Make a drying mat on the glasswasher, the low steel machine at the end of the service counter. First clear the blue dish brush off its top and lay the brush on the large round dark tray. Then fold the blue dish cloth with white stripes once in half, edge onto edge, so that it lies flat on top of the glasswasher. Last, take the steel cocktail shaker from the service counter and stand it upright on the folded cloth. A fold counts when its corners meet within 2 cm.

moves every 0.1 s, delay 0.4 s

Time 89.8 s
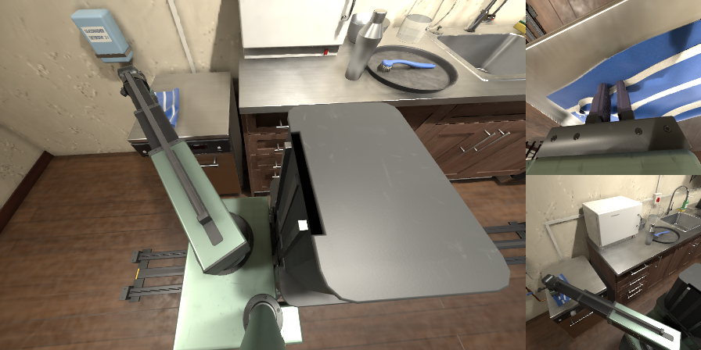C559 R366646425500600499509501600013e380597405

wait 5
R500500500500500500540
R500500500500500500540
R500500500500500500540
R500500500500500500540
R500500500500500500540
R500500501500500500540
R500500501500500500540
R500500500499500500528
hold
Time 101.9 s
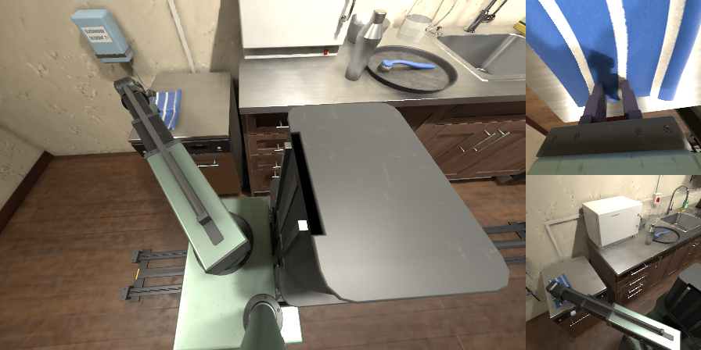C559 R374646405505600500599495511026e387597385

hold
R500500500500500500474
hold
hold
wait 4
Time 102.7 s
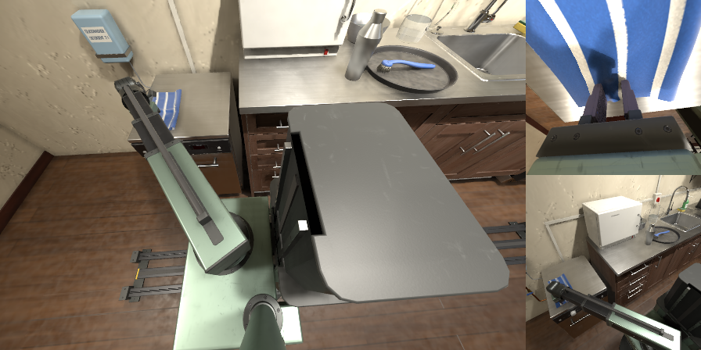C559 R374646405504600500599496511026e387597385

hold
hold
hold
R500499500
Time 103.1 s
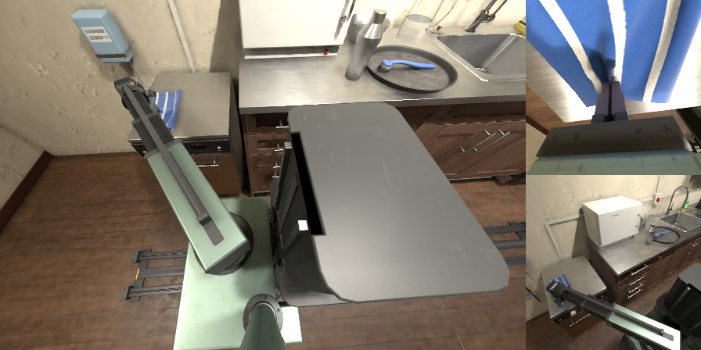C559 R374646405505600500599495511002e387597385

R500494500e499494500
R500486500e499486500
R500481500e499481500
R500482500e499482500
R500488500e499488500
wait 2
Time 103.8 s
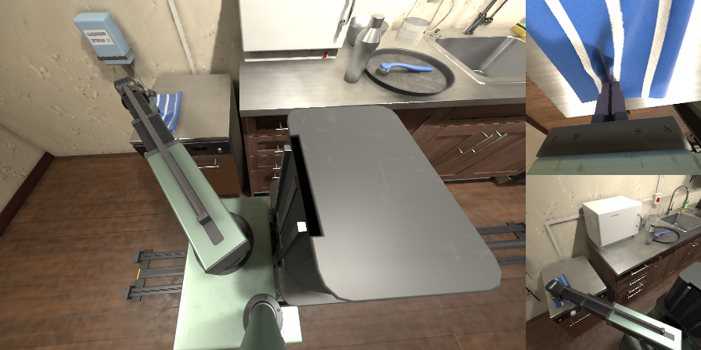C559 R374646405505600500599495511002e387598385

hold
hold
R492500501
R486500501
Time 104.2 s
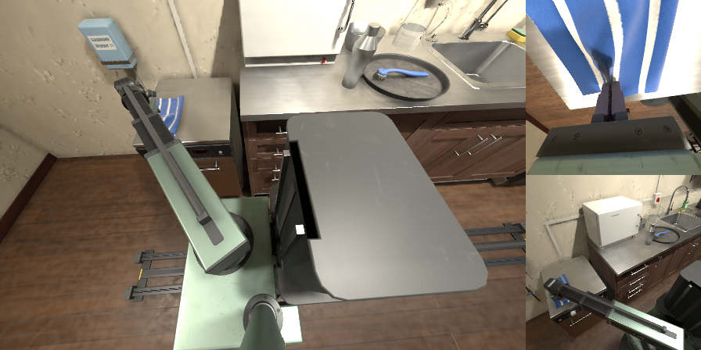C559 R374646405505600500599495511002e387597385

R489500501
hold
hold
hold
hold
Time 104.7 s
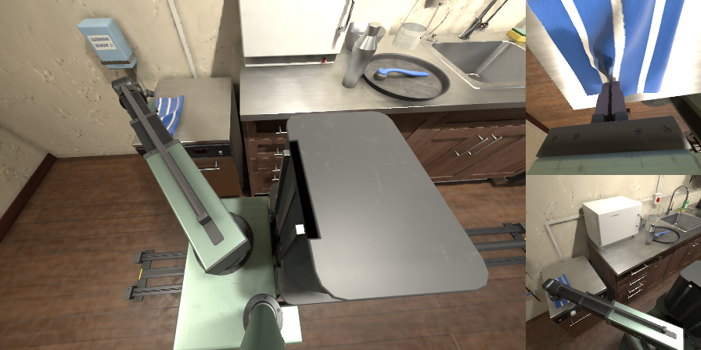C559 R371646405505600500599495511002e384597386

R500498500
R500491500e499491500
R500483500e499483500
R500478500e499479500
R500480500e499480500
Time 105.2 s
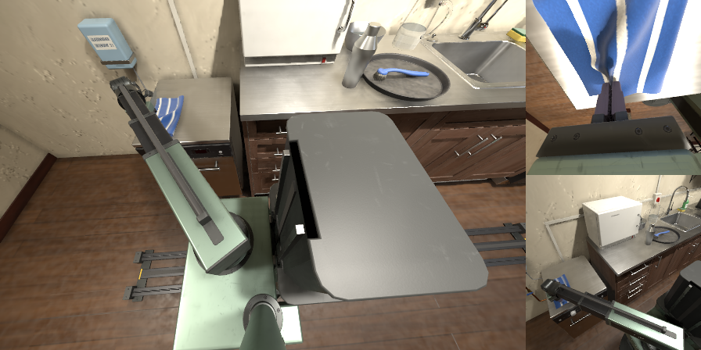C559 R370646406505600500599495511002e383597386

R500486500e500486500
hold
hold
hold
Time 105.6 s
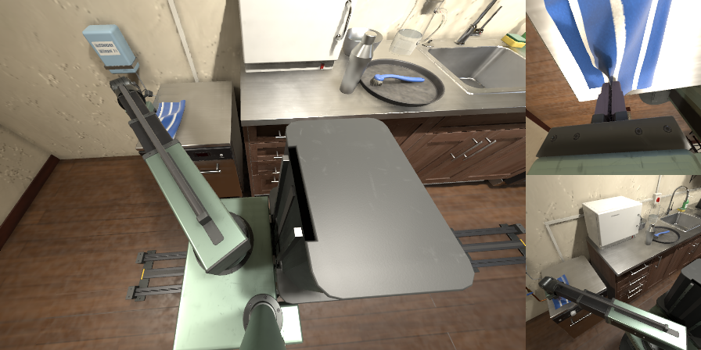C559 R370646406505600500599495511002e383597386

hold
R497500494
R494500489
R495499491
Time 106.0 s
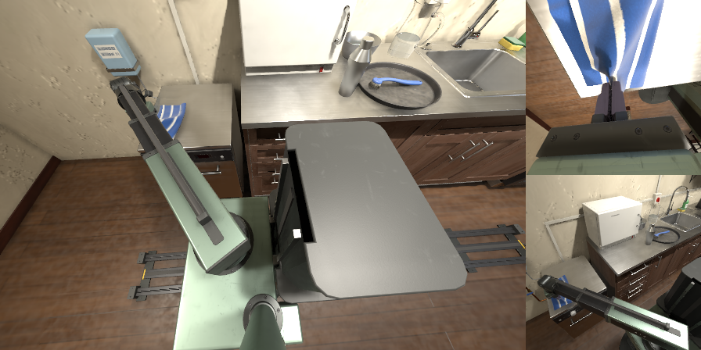C559 R370646406505600500599495511002e383597386

hold
hold
hold
hold
